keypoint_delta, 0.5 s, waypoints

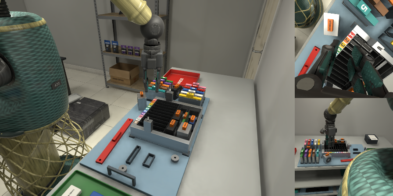R 16 343 679, 0 100 -1, 100 0 -4, 30. Base. Camera 1372, 0 51 86, 100 1 0

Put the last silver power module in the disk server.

R454535543500501495499501511
